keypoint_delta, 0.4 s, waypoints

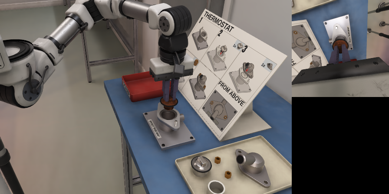R 71 441 619, 0 100 0, -95 0 -32, 11. Camera 568, 0 58 81, 100 0 0

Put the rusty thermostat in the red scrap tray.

R458499646489501497510501504
